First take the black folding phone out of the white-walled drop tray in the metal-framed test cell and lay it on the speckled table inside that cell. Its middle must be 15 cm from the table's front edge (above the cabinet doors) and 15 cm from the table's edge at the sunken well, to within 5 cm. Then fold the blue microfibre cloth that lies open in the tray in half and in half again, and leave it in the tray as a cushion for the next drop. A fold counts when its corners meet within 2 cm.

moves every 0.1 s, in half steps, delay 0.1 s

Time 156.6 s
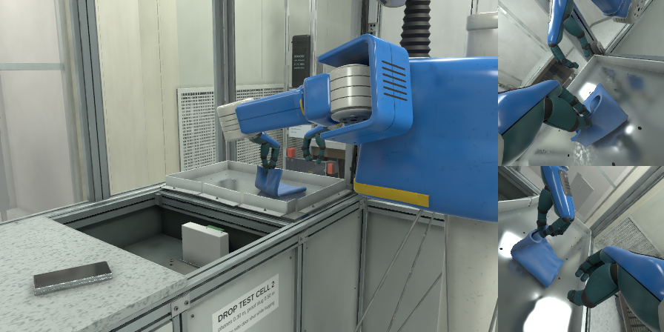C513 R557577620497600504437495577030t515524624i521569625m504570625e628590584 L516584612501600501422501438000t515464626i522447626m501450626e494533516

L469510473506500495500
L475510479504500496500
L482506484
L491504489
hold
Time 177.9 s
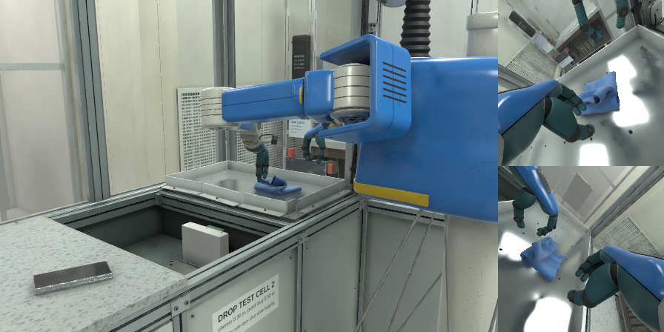C513 R557577620497600504437495578030t515524624i521570625m504569625e629590584 L513592609500600500473500404031t515476624i521431625m504430625e487526509

L555504542e536504550
L560492546500500500500e540496554
L560490546e542496550
L555486544
L551476538
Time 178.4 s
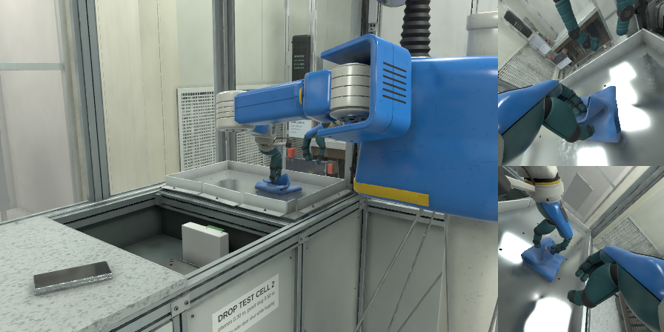C513 R557577620497600504437495578030t515524624i521570625m504569625e629590584 L525594620500600499473499404031t515476624i521431625m504430625e495526519

L526456519
L502442500
L491444489
L493454489
L495474493
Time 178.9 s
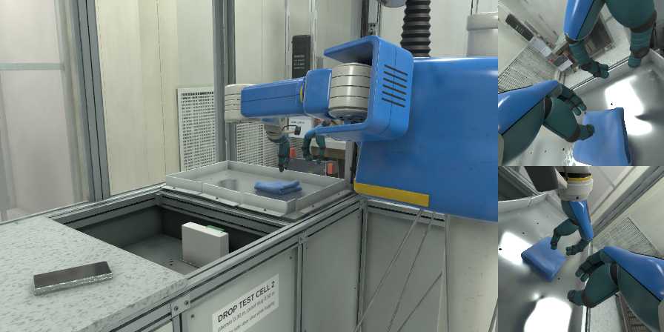C513 R557577620497600504437495578030t515524624i521570625m504569625e628590584 L531583624500600500473500404031t515476624i521431625m504430625e498521523

hold
L500496498
hold
L499496492
L491492473
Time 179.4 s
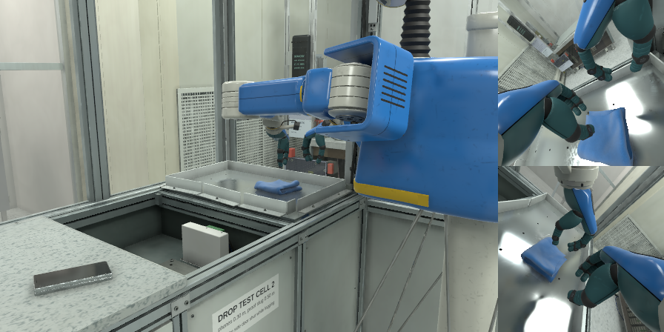C513 R557577620497600504437495578030t515524624i521570625m504569625e628590584 L530581624500600500473500404031t515476624i521431625m504430625e497519523

L480488448e463486462
L472486429500498500500e451478443
L469484419
L466484413500498500500
L466482413
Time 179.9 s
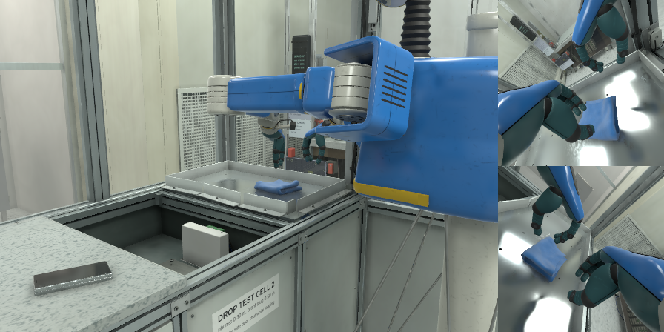C513 R557577620497600504437495578030t515524624i521570625m504569625e628590584 L525578611500600500474500403031t515476624i521431625m504430625e488516511

L468484415
L468482415498498500500
L471484421e474482429
L473486427e478480428
L477488440e485484443
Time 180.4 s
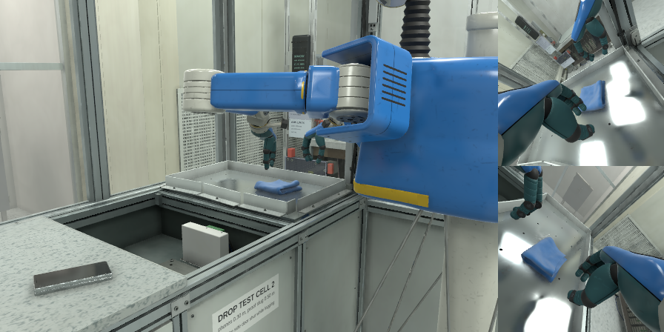C513 R557577620497600504437495578030t515524624i521570625m504569625e629590584 L515574588499600500476500403031t515476624i521431625m504430625e477511487

L483490454
L491492475
hold
L502498498500498500500
hold
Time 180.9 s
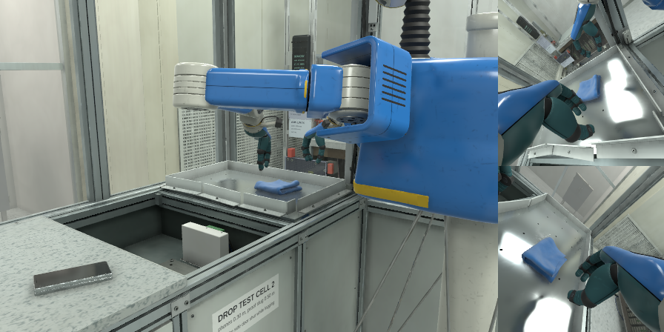C513 R557577619497600504437495578030t515524624i521570625m504569625e628590584 L512573580500600500476500403031t515476624i521431625m504430625e475509481

L502498500500500500500
hold
hold
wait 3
L502498500
hold
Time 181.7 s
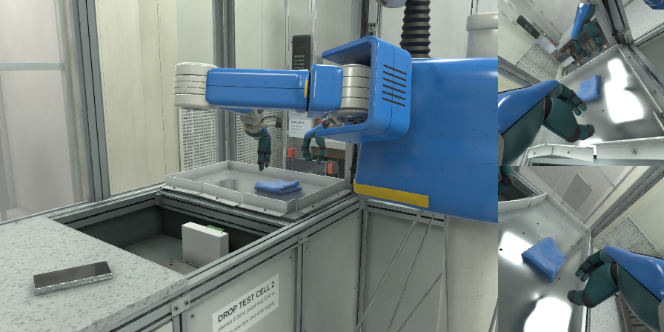C513 R557577620497600504437495578030t515524624i521570625m504569625e628590584 L512573580500600500476500403031t515476624i521431625m504430625e475510481

hold
hold
hold
hold
hold
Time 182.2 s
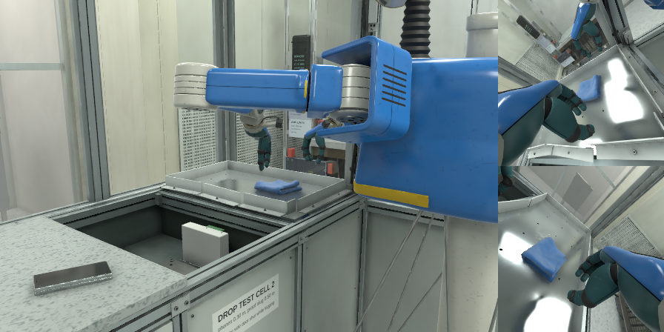C513 R557577620497600504437495578030t515524624i521570625m504569625e628590584 L512573580500600500476500403031t515476624i521431625m504430625e475510481

hold
hold
hold
hold
hold
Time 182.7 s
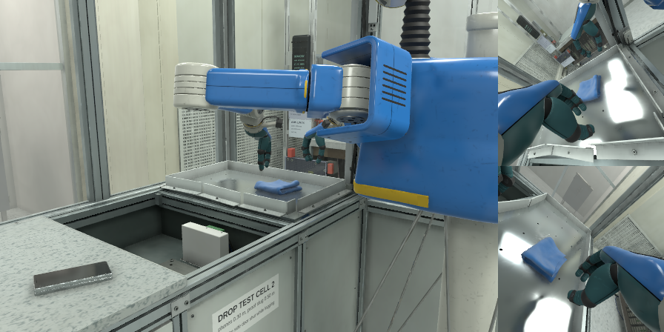C513 R557577620497600504437495578030t515524624i521570625m504569625e628590584 L512573580500600500476500403031t515476624i521431625m504430625e475510481

done
